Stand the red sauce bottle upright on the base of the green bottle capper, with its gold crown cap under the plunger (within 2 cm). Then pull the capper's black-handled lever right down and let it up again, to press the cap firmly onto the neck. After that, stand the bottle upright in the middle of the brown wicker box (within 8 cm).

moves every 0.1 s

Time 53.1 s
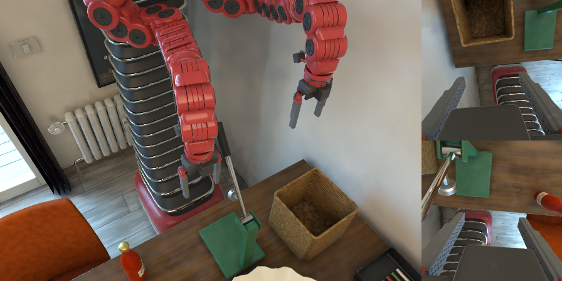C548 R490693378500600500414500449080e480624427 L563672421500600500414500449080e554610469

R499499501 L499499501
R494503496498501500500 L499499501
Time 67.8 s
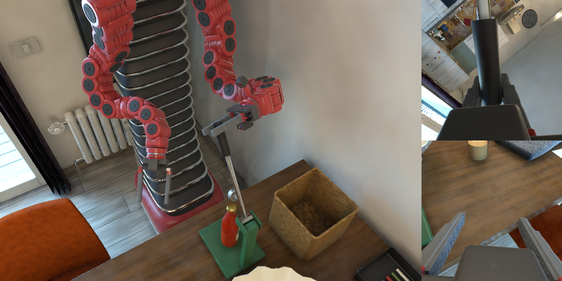C548 R448747399494557418400500508080e408712480 L495657395428486432564449443024e519692476

L498500503499500499500
L495505510496500497500
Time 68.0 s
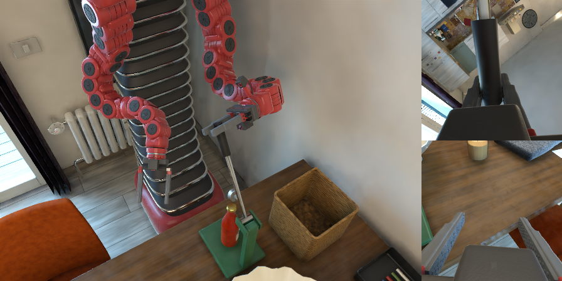C548 R448747399494557418400500508080e408712480 L495657396428486432564449443024e519692476

L490512519492500495500
L484522529486500492500e483525522
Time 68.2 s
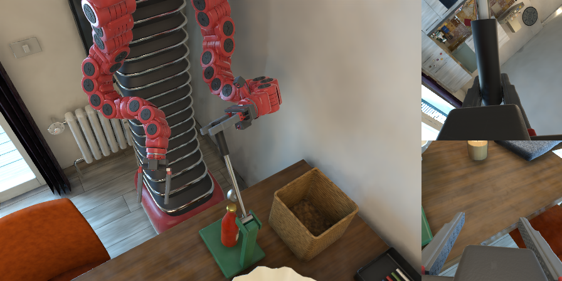C548 R448747399494557418400500508080e408712480 L493659399428485432562444446025e517694478

L479531537482500490500
L477539540479500488500
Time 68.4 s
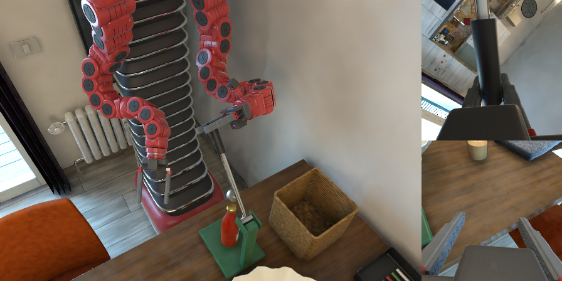C548 R447747399494557418400500508080e408712480 L490664405427482434559435453025e514699482

L478544539479501488500
L479547537479501487500e489535536
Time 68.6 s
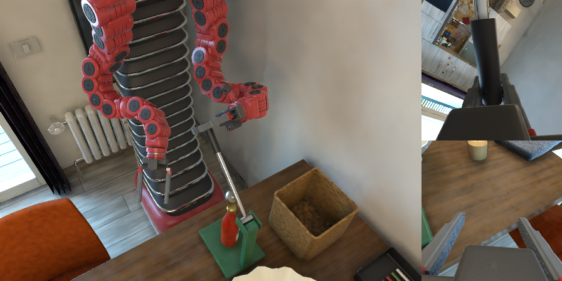C548 R448747399494557418400500508080e408712480 L486672411426479436554425462025e509704488

L481551534479501487500
L482554531479501487500
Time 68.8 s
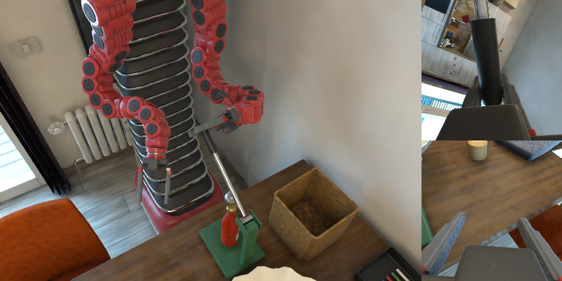C548 R448747399494557418400500508080e408712480 L483680416424477439548417471025e507710494

L484556527479501487500e501530530
L487555522480500488500
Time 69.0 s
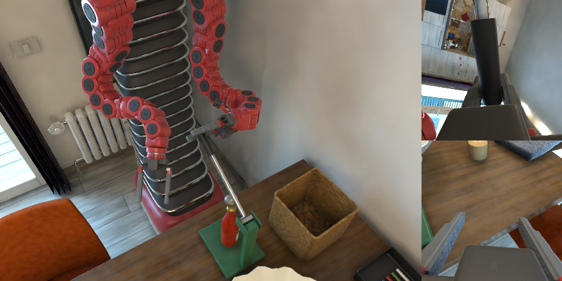C548 R448747399494557418400500508080e409712480 L480689421422475442542411482025e506715499

L490550517483500489500
L493540512487500491500
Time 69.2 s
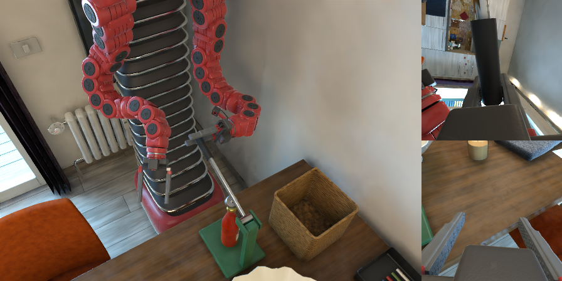C548 R448747399494557418400500508080e409712479 L479697424421473445537407492025e507719502

L496530508490500493500
L497522505493500495500
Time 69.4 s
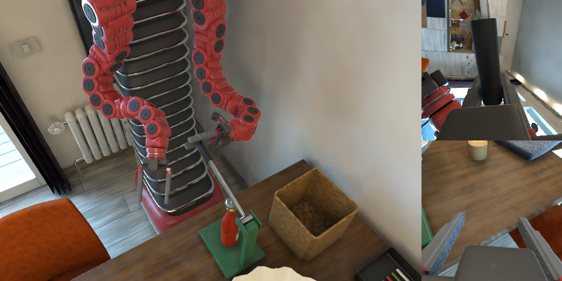C548 R448747399494557418400500508080e409712479 L478702425420473447534406497025e508721503

L498517504495500496500
L498515503496500496500
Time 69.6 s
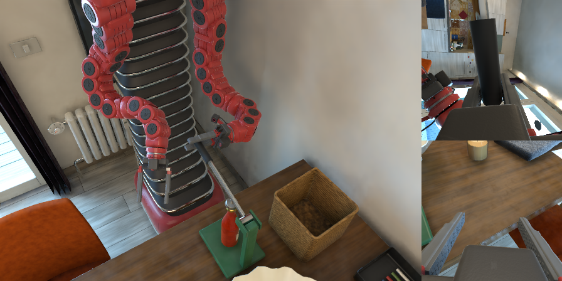C548 R448747399494557418400500508080e409712479 L478703425419473447532405499025e508721503

L498519504496500496500
L498521504496499496500
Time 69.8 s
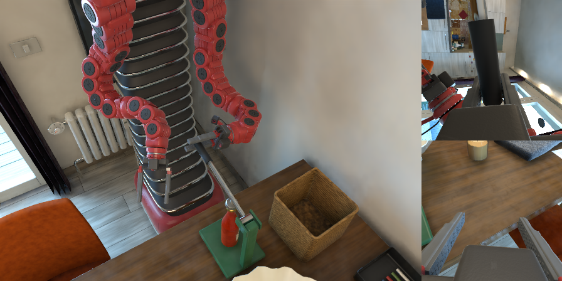C548 R448747399494557418400500508080e409712479 L478704425419473448530405502025e509721503

L498523504496499497500
R500499500 L498524504496500497500
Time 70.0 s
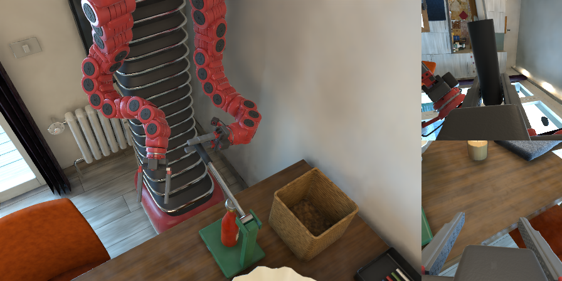C548 R447747400494557418400500508080e409712479 L477706426419473448529404505025e509722503

L498524504496500497500
L499524504497500497500
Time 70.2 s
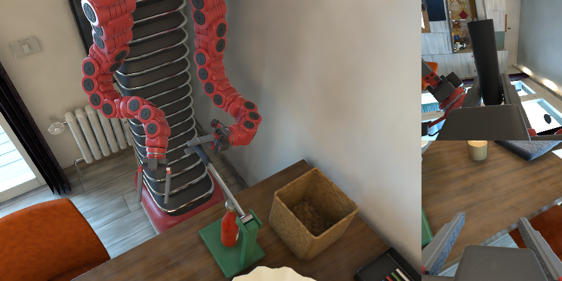C548 R447747400494557418400500508080e409712479 L477708426418473449527404507025e510722503

L499523503497500498500
L500521503498500498500
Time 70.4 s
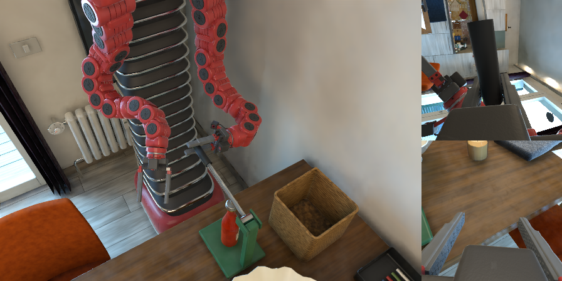C548 R447747400494557418400500508080e409712479 L477709426418473449526404509025e510723503

L500520503498500498500
L500518502498500499500
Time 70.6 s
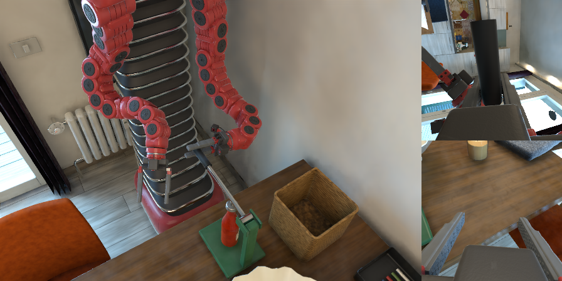C548 R448747399494557418400500508080e409713479 L477714426418474450525404510025e511724504

L500507501498500499500
L501505501
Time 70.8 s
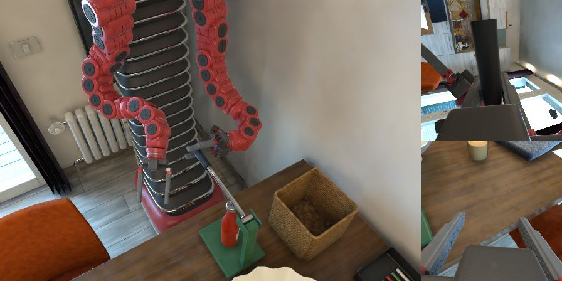C548 R448747399494557418400500508080e409712479 L477715426417473450524404511025e512724504

L501505501499500499500
L500505501499500499500
